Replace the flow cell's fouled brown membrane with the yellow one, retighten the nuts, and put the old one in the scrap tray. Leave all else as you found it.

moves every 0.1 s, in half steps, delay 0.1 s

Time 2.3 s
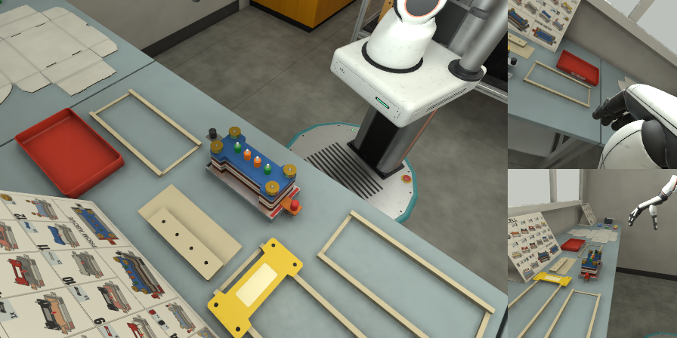C555 R485586444500600500416500446136t521485675i530648677m506649678r482650673l460647646e608497442

hold
B501497500
B505491500
R499500502 B511482500
B516473500
B520465500
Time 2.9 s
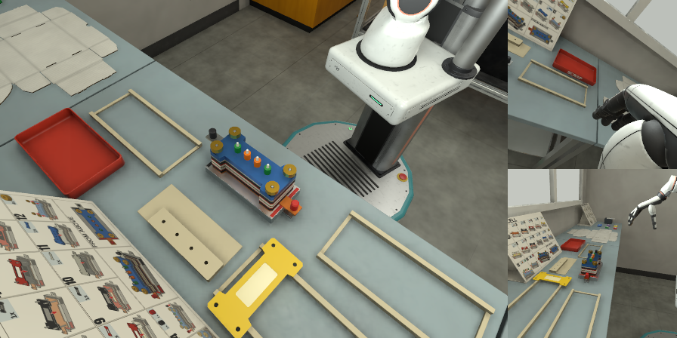C555 R480586447499600500416499447136t521485675i530648677m506649678r482650673l460647646e604497444

B523458500
R498500501 B527452500
B530447500
B531444500
B532442500
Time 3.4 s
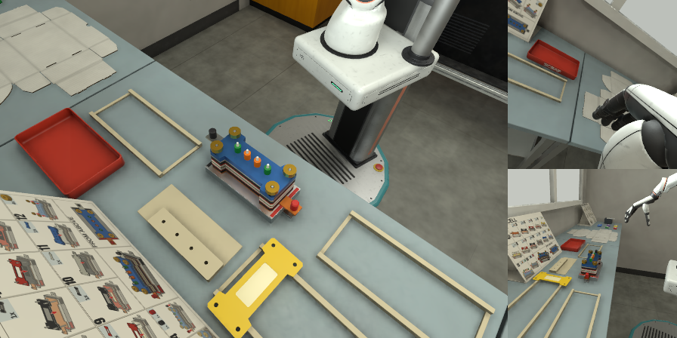C555 R454586461500600500416500447136t521485675i530648677m506649678r482650673l460647646e580497457

B533442500
B532443500
B530446500
B527451500
B525456500
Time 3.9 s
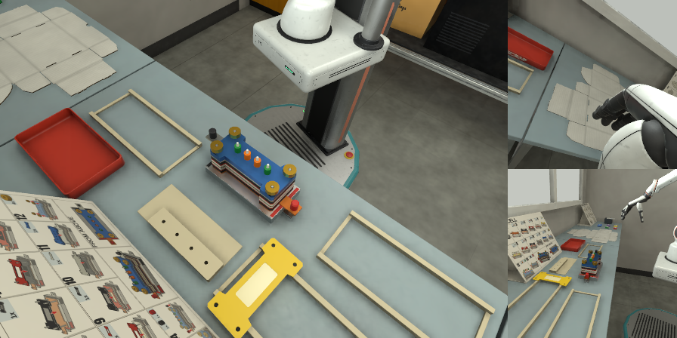C555 R423586479500600500416500446136t521485675i530648677m506649678r482650673l460647646e548497475

B520464500
B516471500
B511480500
B507489500
hold
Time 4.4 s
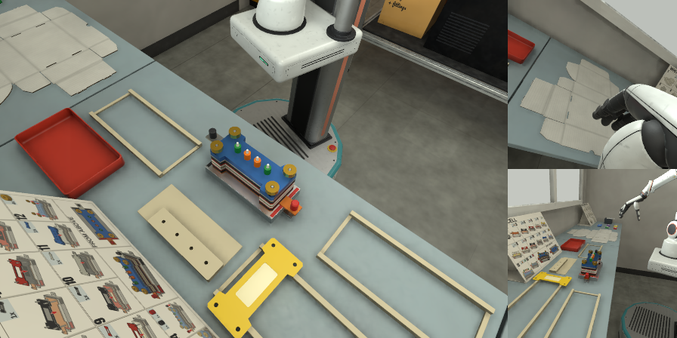C555 R406586488500600500416500446136t521485675i530648677m506649678r482650673l460647646e529497485

hold
hold
hold
hold
R500502500
R500516500e500516500
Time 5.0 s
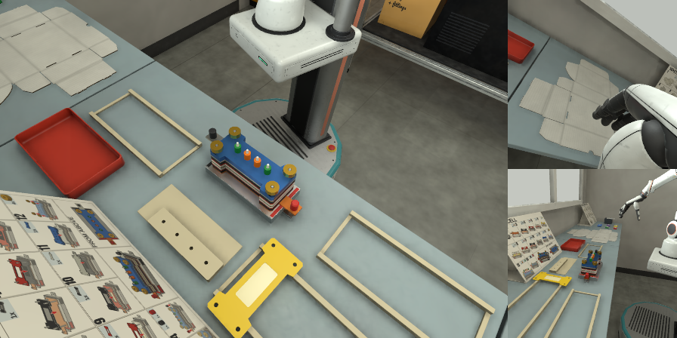C555 R406586488500600500416500447136t521485675i530648677m506649678r482650673l460647646e528497485

R502532501e500534500
R502544501e500542500
R500544500e500542500
R500538500e500540500
R500526500e502534501
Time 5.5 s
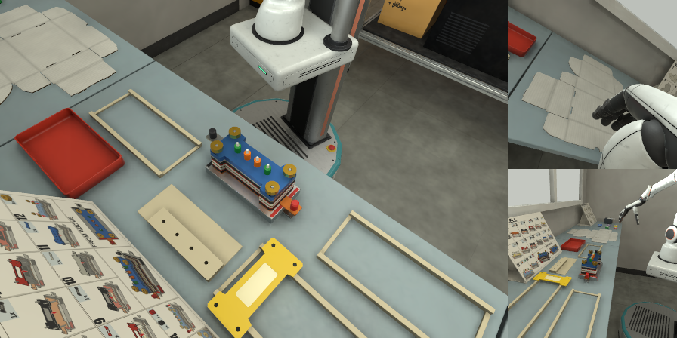C555 R406596487500600500415500447136t521485675i530648677m506649678r482650673l460647646e528505485

hold
hold
hold
hold
hold
hold
